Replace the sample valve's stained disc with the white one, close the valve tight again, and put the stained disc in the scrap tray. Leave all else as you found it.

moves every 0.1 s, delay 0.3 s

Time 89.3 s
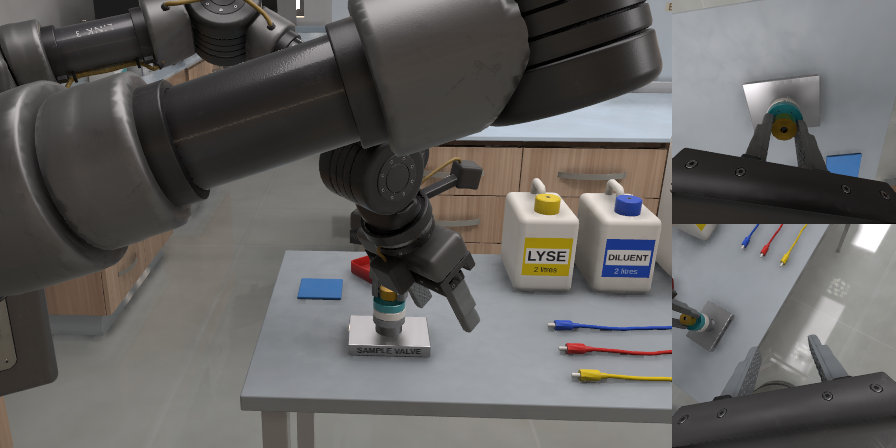C521 R531594423541585533562500422060e529511352 L520619483500600500411500545028e463520493

hold
L500500500500500500515
L500500500500500500508
hold
hold
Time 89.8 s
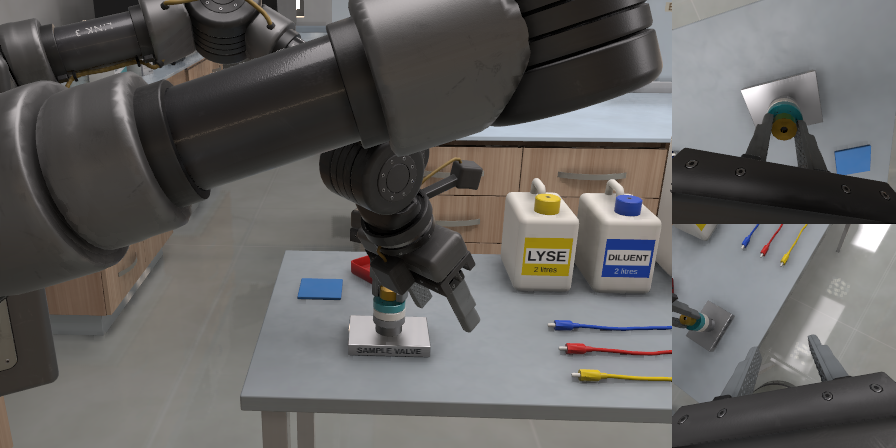C521 R531594423541585533562500422060e529511352 L520619483500600500414500551028e463520493

L500500500500496500500
L500500500500478500500
L500500500500458500500e500513508
L500500500500446500500
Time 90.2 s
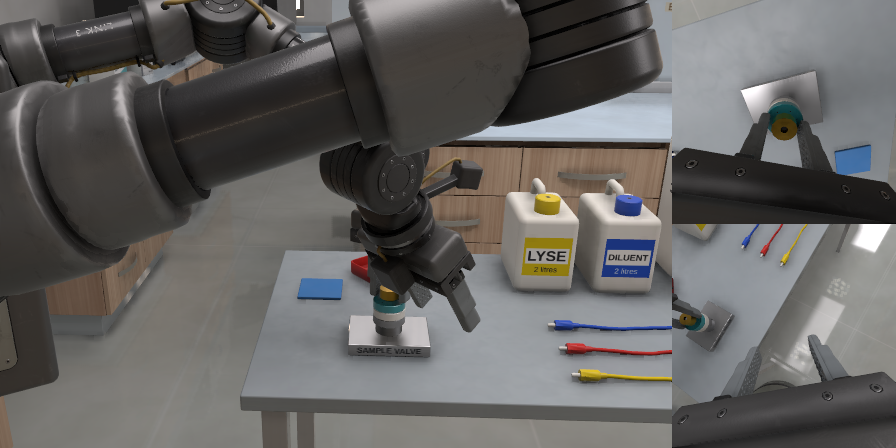C521 R531594423541585533562500422060e529511352 L520619483500600500414500551036e463520493

L499500500500444501500
L500500500500443500500
L500500500500444500500
L499500500500444500500
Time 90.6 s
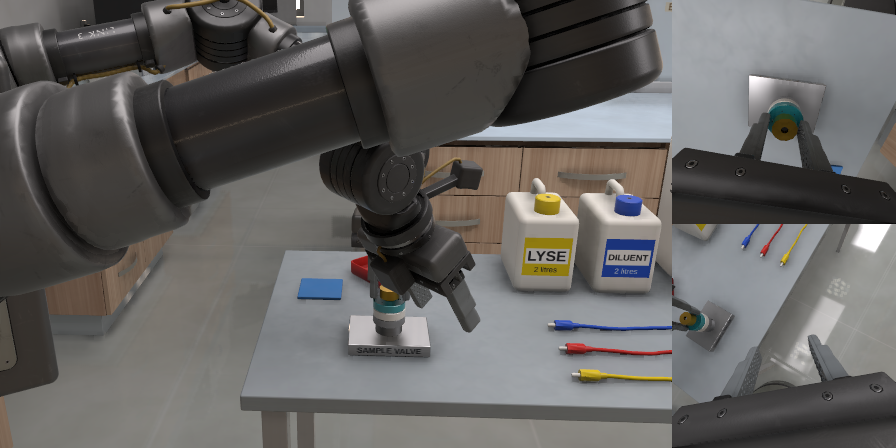C521 R531594423541585533562500422060e529511352 L520619483500600500401500515036e463524495

L499500500500443500500
L500500500500444500500e500508502
L500500500500444501500e501503498
L500500500500443501500e501499497
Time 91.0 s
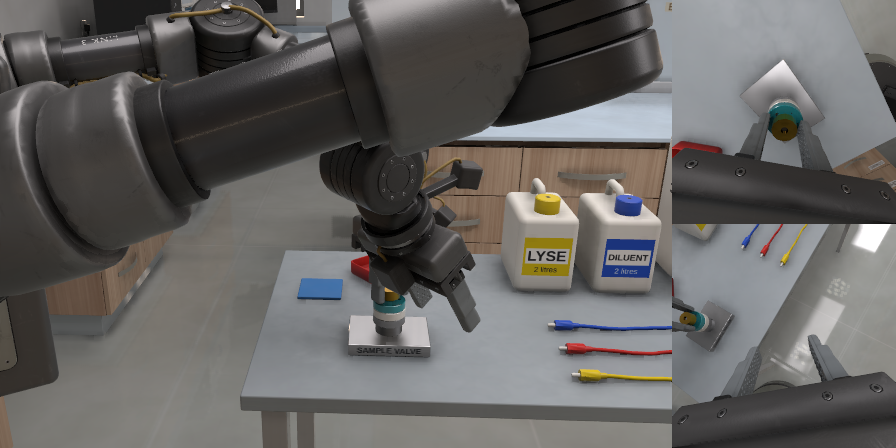C521 R531594423541585533562500422060e529511352 L520619483500600500426500433036e463529497

L500500500501443500500
L500500500501443500500e500499500
L499500500500443500500
L500499500500444500500e500499500
